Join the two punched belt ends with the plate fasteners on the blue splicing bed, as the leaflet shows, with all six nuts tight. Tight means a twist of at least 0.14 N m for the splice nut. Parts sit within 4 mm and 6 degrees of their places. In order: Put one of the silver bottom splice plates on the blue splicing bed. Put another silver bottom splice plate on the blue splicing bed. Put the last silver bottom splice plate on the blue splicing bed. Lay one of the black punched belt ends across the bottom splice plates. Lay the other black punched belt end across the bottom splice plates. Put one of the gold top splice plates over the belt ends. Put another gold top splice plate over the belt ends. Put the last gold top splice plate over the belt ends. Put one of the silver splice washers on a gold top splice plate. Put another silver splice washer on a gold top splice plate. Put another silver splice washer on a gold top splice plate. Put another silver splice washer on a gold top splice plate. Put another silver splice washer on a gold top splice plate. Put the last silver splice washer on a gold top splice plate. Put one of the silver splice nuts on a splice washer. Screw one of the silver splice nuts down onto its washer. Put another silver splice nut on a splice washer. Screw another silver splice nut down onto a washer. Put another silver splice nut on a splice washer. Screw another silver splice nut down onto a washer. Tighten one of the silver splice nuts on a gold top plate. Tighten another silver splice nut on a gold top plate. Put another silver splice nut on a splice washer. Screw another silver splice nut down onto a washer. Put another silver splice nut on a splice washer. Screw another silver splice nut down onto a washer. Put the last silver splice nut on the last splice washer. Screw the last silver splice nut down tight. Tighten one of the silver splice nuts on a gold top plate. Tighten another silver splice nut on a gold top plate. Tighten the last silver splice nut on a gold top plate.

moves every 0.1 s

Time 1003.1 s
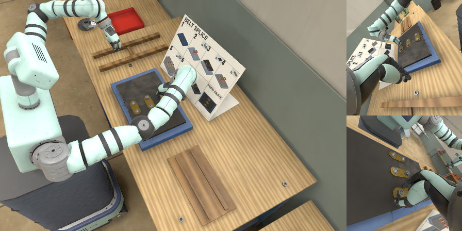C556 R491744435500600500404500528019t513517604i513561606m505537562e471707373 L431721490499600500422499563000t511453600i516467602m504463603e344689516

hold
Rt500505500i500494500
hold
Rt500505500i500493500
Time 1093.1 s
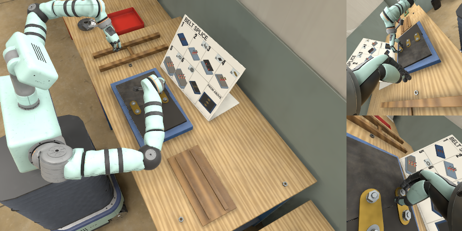C556 R484745446502600507530492595027t514519605i518559605m503559605e478718349 L431721491499600500422499563000t511451599i517467602m504463602e344689516

R500498498500485500500
R500498499500483500500t498503499
R501498499500483500500
R501498499500483499500t496503499
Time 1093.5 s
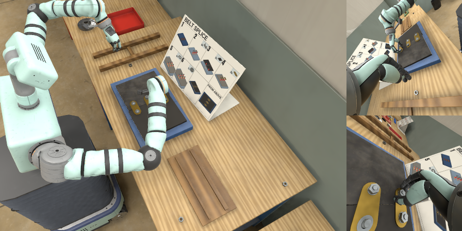C556 R484745446500600508507492600027t517519604i518559605m503559605e478719349 L431721491499600500422499563000t511451599i517467602m503463602e344689516

R501498499500483499500t494504499
R502498498500483500500t492504499
R503498499501483500500t491504499
R503498499500483500500t489504499
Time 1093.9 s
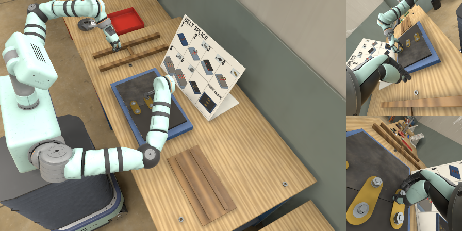C556 R484745446499600508484492598026t520520604i518559605m503559605e477720351 L431721491499600500422499563000t511451599i517467602m503463602e344689516

R504499499500482499500t487503499
R504498500500482499500
R504498500500483500500t484502499
R505499500500483500500t482502499
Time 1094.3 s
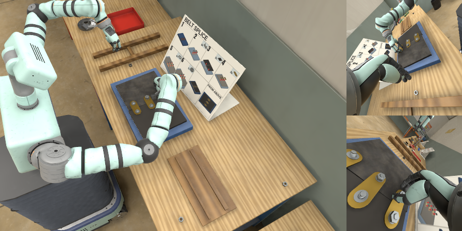C556 R484745446496600507457492590025t524522604i518559605m503559605e476719357 L431721490499600500422499563000t511451599i517467602m503463602e344689516

R505499499500482499500t480501499
R502499500500482499500t489499499
R499499499500482499500t499497501
R498499498500483499500t503496501
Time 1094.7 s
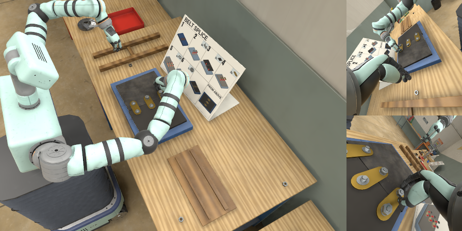C556 R486745447495600506434492575023t506523603i518559605m503559605e474716364 L432721491499600500422499563000t512451599i517467602m504463602e344689516

R499499498500485500500t504496502
R500499498500492500500t505496501
Rt505497501
R499500498500500500500t505497501
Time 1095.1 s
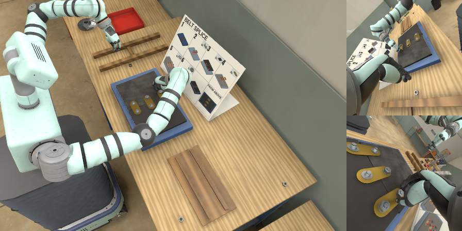C556 R486744447494600505425492565026t510521604i518559605m503559605e472714369 L431721491499600500422499563000t511451599i517467602m504463602e344689516

R499500498t504497501
Rt504497501
Rt504497501
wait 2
R500502497t503498500
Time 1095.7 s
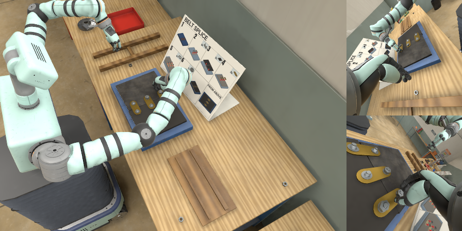C556 R486744447494600505424493565027t513520605i518559605m503559605e472714369 L431721491499600500422499563000t511451599i517467602m504463602e344689516

hold
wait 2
Rt501501500i500499500m500498500
Rt500504500i500496500m500496500
R499502498
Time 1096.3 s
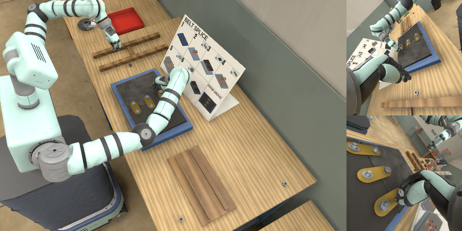C556 R486745446495600505424493565025t513520604i518558605m503558605e472714369 L431721491499600500422499563000t511451599i517467602m504463602e344689516

R499502498t500504500i500496500m500496500
Rt500505500i500496500m500496500
Ri500496500m500496500
Rt501505500i500501500m500501500
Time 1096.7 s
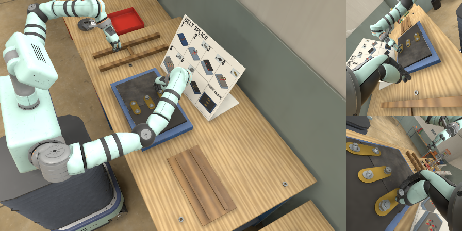C556 R486744446495600505425493565018t512523605i518553605m503553605e472714369 L431721490499600500422499563000t511451599i517467602m504463602e344689516

Rt500506500m500501500
Rt500506500
Rt500507499
Rt500507499
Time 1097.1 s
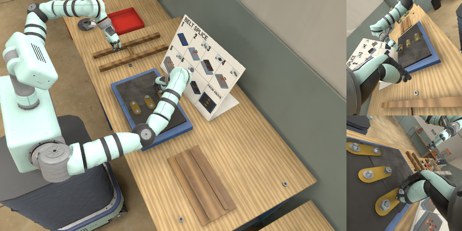C556 R486744446495600505425493565016t512527605i518555605m503555605e472714369 L431721490499600500422499563000t511451599i517467602m503463602e344689516

Rt500507499
Rt501505499i500498500m500499500
Rt501511496i499494498m500496498
Rt502518493i499489497m501493498
Rt502519492i499489496m501493497
Rt502518493
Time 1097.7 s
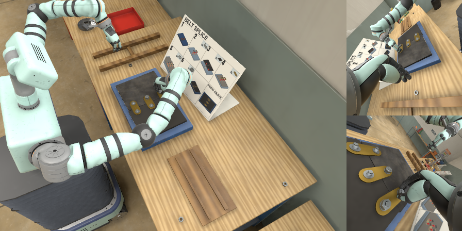C556 R486745446495600505425493565011t512530604i518553605m504554605e472714369 L431721490499600500422499563000t510450598i517466602m503463602e344689516

Ri500491497
hold
hold
R498501499500503500500
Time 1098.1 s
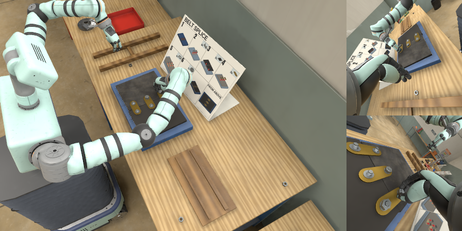C556 R486745446495600505425493566010t512530604i518552604m504554605e472714369 L431721490499600500422499563000t510450598i517465602m503462602e344689516

R498502499500506500500
R499502499500507500500
R499502500501507501500
R499502500501507501500
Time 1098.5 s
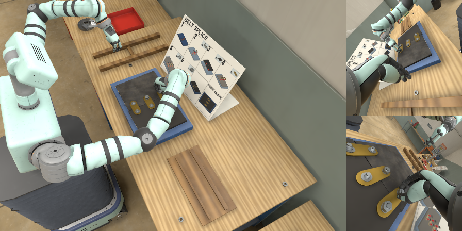C556 R486745446495600506431493572011t511530604i519552604m504554605e473716366 L431721490499600500422499563000t510449598i517465602m503462602e344689516

R499502499500507500500
R499502500500506500500
R499501500500505501500t505517493m500492497
R499501500500504501500
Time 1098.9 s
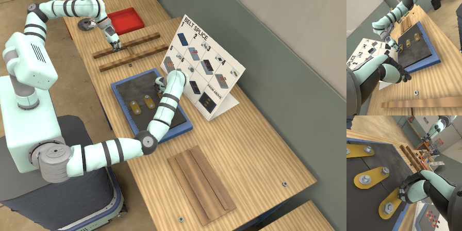C556 R486745446495600506437493578010t510531604i519552604m504555605e474717363 L431721490499600500422499563000t511451599i517467602m504463602e344689516

R499502500500504500500
R499501500500504500500
R499501500500504500500
R499501500501504500500t507517494m500492497
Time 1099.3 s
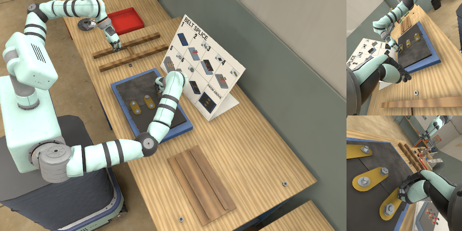C556 R486745446496600506441493580010t510531604i519552604m503554605e475718362 L431721490499600500422499563000t511451599i517467602m504463602e344689516

R499501500501504501500
R500501500500505501500
R500501500500505500500
R499501500500504500500
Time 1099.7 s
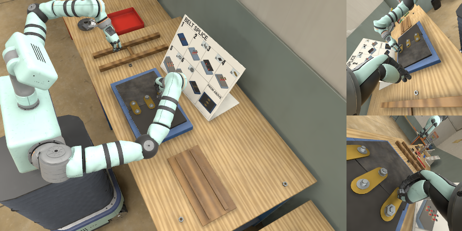C556 R486745446496600506446493584009t510531604i519552604m503554605e475718360 L431721490499600500422499563000t511450598i517466602m503463602e344689516

R499501500500504500500
R500501500500504500500
R500501500500504501500t509517493i498492497
R500501500500504501500
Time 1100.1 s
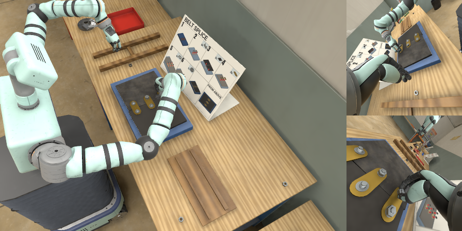C556 R486745446496600506450493586010t510531604i519552604m503553605e475719359 L431721490499600500422499563000t510450598i517466602m503463602e344689516

R500501501500505500500
R500502500500505500500
R499502500501504500500
R498501500501504500500i498488496m501496498
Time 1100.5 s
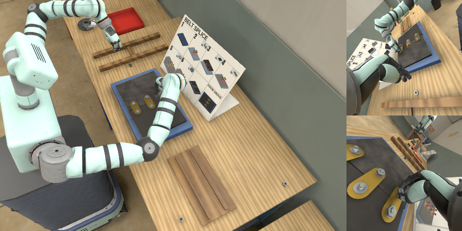C556 R486745446497600507455493589010t512531604i519554605m503551604e476719357 L431721490499600500422499563000t510449598i517465602m503462602e344689516

R498501499500504500500
R498501499500504500500
R498501500500504500500
R498501500500504501500
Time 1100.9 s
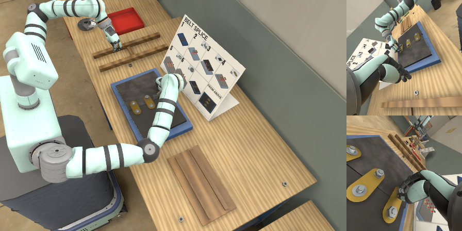C556 R486745446498600507459493591010t512531604i518554605m504552604e476719356 L431721491499600500422499563000t510450598i517466602m503462602e344689516

R498501499501504501500
R498501499501504500500
R498501499500504500500
R498501499500504500500
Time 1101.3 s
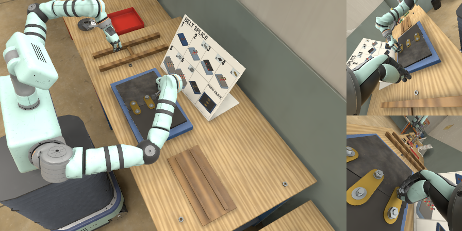C556 R486745446498600507464493593010t511531604i518554605m504552604e476719355 L431721491499600500422499563000t510450598i517466602m503462602e344689516

R498501500500504500500
R498501500500504501500
R498501500501504501500
R498501500501504500500
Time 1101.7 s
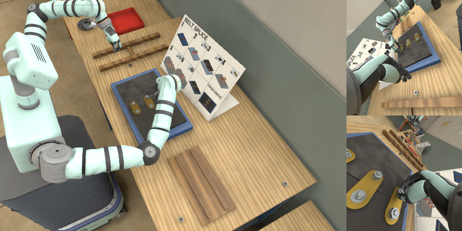C556 R486745446498600507470492595010t511531604i518554605m504552604e477720354 L431721490499600500422499563000t510449598i517465602m503462602e344689516

R498501499500504500500
R498501499500504500500t510517494
R498501499500504500500
R498501499500504501500
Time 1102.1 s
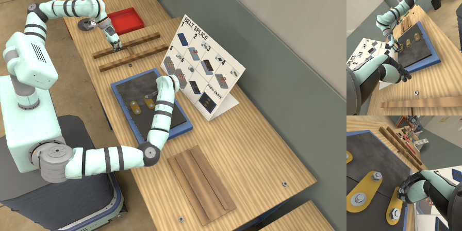C556 R486745446499600507474493596010t511531604i518553605m504552604e477719353 L431721491499600500422499563000t510450598i517466602m503462602e344689516

R498501499501504501500
hold
R498501500500501500500
hold
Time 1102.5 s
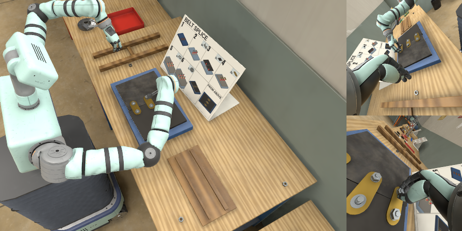C556 R486745446499600507477493597010t511531604i518553605m504552604e477719352 L431721490499600500422499563000t510449598i517465602m503462602e344689516

Rt511518493
hold
hold
hold
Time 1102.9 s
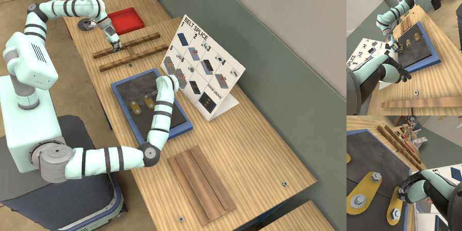C556 R486745446499600507477493597010t511531604i518554605m504552604e477719352 L431721490499600500422499563000t510450598i517466602m503462602e344689516

R498501499t507511496i499493498m500498499
Rt501502500i500499500m500499500
Rt500499500i500501500m500501500
Rt500498500i500501500m500502500
Rt501498500i500502500m500502500
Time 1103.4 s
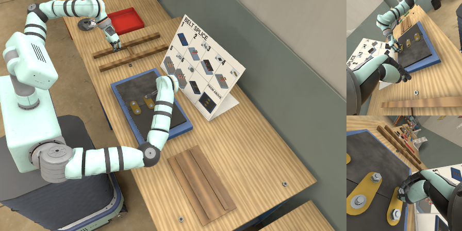C556 R486745446499600507477493597013t510529604i518555605m504554604e477719352 L431721491499600500422499563000t512451599i517467602m504463602e344689516

Rt501497500i500503500m500503500
Rt502491500i500505500m500505500
R499501499t503489501m500503501
Rt504488501i500501500m500502501
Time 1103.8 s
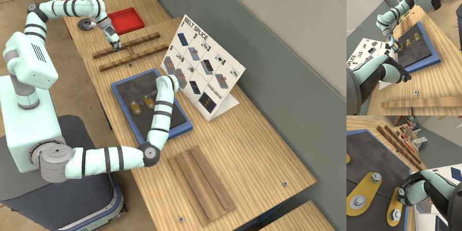C556 R486745446499600507477493597020t511526603i518559605m504558604e477720352 L431721491499600500422499563000t512451599i517467602m504463602e344689516

Rt504489502
Rt503490501
Rt502491501
hold
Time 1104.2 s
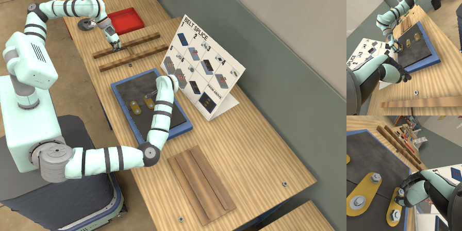C556 R486745446499600507477493597027t514519604i518559605m504558605e477719352 L431721491499600500422499563000t512451599i517467602m504463602e344689516

Rt501493501
Rt501493502
hold
Rt500494502
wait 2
R500501498t500495501
R499499498
Rt499495500
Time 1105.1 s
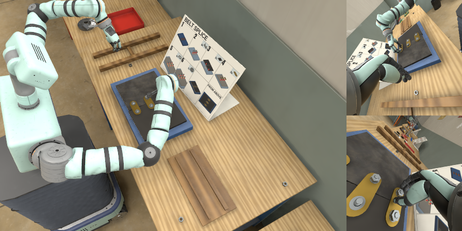C556 R486744446499600507477493597029t514517606i518559605m504558605e477719352 L431721491499600500422499563000t511451599i517467602m504464602e344689516

Rt499497500
hold
Rt499500500
R500499498500499500500
R500499498500493500500t499501499
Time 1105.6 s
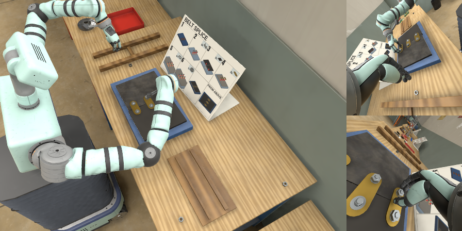C556 R486744446499600507477493597030t513516605i518559605m504558605e477719352 L431721491499600500422499563000t511451599i517467602m504464602e344689516

R499499499500487500500t499502499
R499499499500485500500
R499499499499484499500t500502499
R499498499499484499500t500502500
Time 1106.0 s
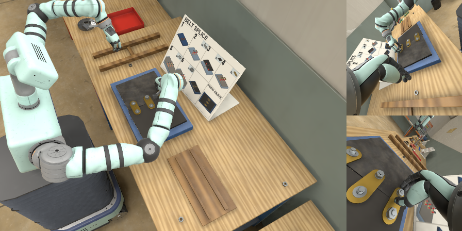C556 R485744446498600506456494590028t512518604i518559605m504558605e476718357 L431721491499600500422499563000t511451599i517467602m504464602e344689516

R499498499499484499500
R499499499499484499500
R499499498499484499500
R499498498499484500500
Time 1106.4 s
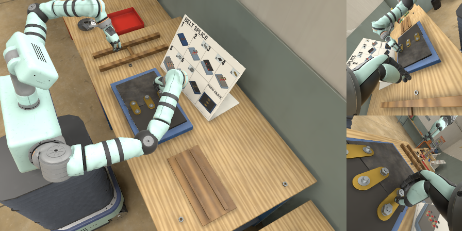C556 R485745446498600504435496576026t513520604i518559605m504558605e474716364 L431721491499600500422499563000t511451599i517467602m504464602e344689516

R499498498499485500500
R499499498499491499500
hold
hold
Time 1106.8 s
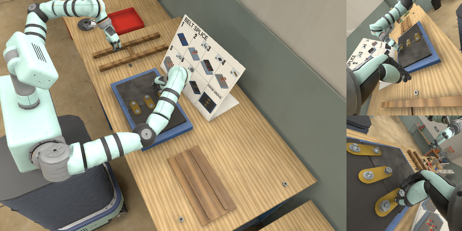C556 R485745446497600502425497566026t513520604i518559605m504558605e472714369 L431721491499600500422499563000t511451599i517467602m504464602e344689516

hold
hold
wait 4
R499498497
hold
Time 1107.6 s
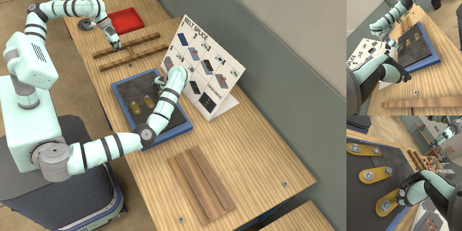C556 R485744446498600502425497566026t513520604i518559605m504558605e473714368 L431721491499600500422499563000t511451599i517467602m504464602e344689516

R499498498
hold
hold
R499499499
R499500499
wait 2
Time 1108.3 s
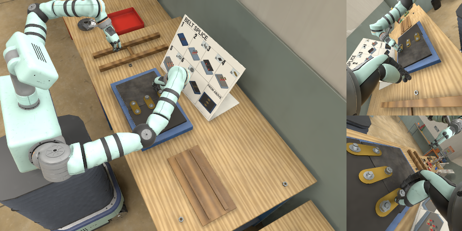C556 R485745446498600502425497566026t513520604i518559605m504558605e473714369 L431721491499600500422499563000t511451599i517467602m504464602e344689516

Rt500502500i500499500m500497500
Rt500505500i500496500m500495500
Rm500495500
Rt500505500i500496500m500495500
Rt500504500i500496500m500495500
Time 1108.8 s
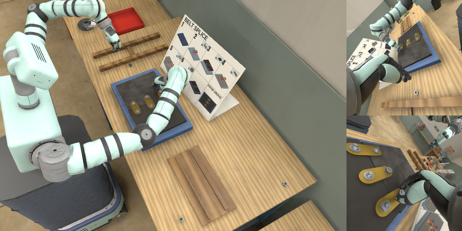C556 R485745446498600502425497566018t513524604i518556605m504554605e473714369 L431721491499600500422499563000t511451599i517467602m504464602e344689516

Rt500504500i500496500m500500499
Rt500504500i500496500m500501499
R500499498t500499500i500496500
Rt500499500i500496500
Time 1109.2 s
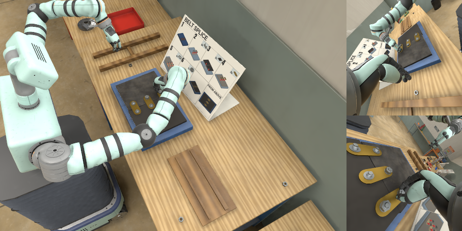C556 R485745446498600502425497566013t513527605i518551605m504554605e473714369 L431721491499600500422499563000t511451599i517467602m504464602e344689516

Rt500504499i500498500m500498500
Rt501513496i499494497m500496499
Rt501517494i499492496m500495498
Rt501515495
Rt501515495i500491497m500495498
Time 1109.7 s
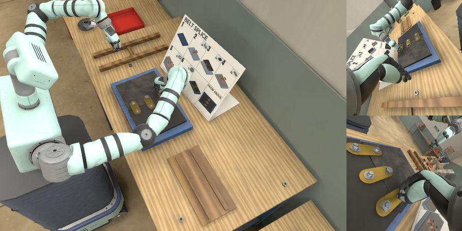C556 R485745446498600502425497566009t513530604i517550604m503553605e473714369 L431721490499600500422499563000t511451599i517467602m504463602e344689516

Rt501516494i500490496m500494498
hold
R499498499500503500500t501514495i499492497
R499498499500506500500t501516494i499491497
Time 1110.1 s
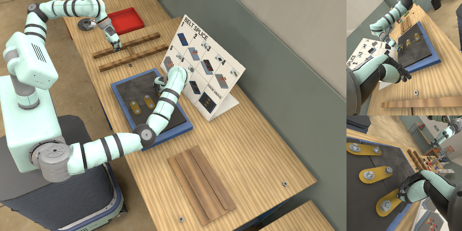C556 R485745446498600502426497567009t513530604i518549604m503553605e473714368 L431721491499600500422499563000t510449598i517465602m503462602e344689516

R499498499501506500500t501518493i499490496m501493497
R499498499501507500500t502519492i499489496m501492497
R499498499500507500500
R499499499500507500500
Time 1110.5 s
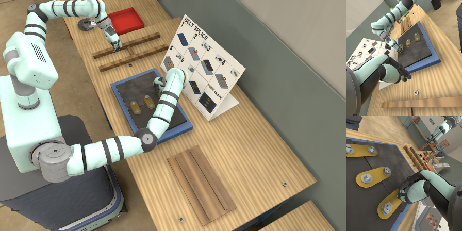C556 R485745446498600502433497574008t512530604i518548604m504553605e474716365 L431721491499600500422499563000t511450598i517466602m503462602e344689516

R499499499500506500500
R499499499500504500500
R499499499500503500500
R499499499500504500500
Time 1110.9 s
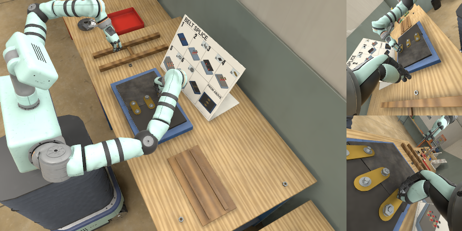C556 R485745446498600502438497578008t511530604i518547604m504553605e474716363 L431721491499600500422499563000t510449598i517465602m503462602e344689516

R499499499500504500500
R500499499501503500500t505520492i499492497m500491496
R500498499501504500500
R500498500500504500500e501497498
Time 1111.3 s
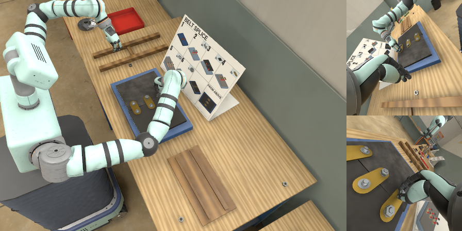C556 R485745446499600503443497582008t511530604i518547604m504554605e475717361 L431721491499600500422499563000t511450598i517466602m503462602e344689516

R500498500500503500500
R500498499500503500500
R500498499500504500500
R500498499500504500500
